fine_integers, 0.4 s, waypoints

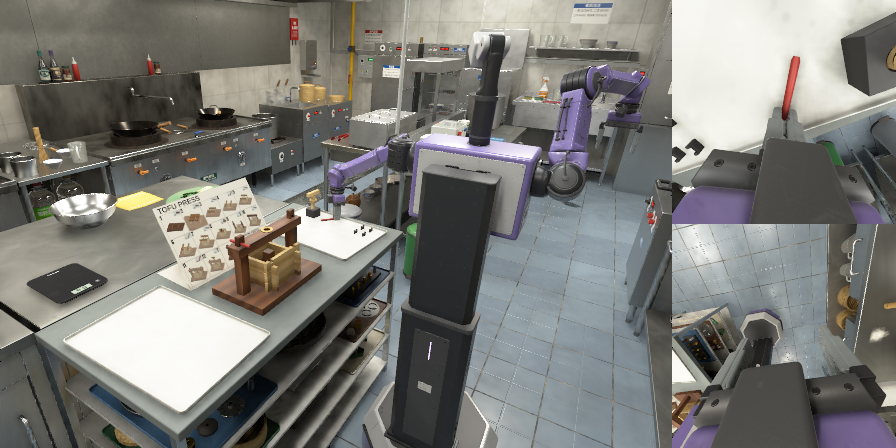R 528 -363 458, 0 0 -100, 0 -100 0, 94. L 327 650 17, -1 0 -100, 66 75 0, 9. Base. Camera -1225 -269 805, 78 46 -42, 52 -86 2
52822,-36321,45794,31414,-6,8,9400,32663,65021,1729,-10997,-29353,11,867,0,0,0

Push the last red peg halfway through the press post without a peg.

52819,-36318,45797,31415,-6,10,9400,22863,61176,12775,-14277,-27922,32,587,8,-1,0
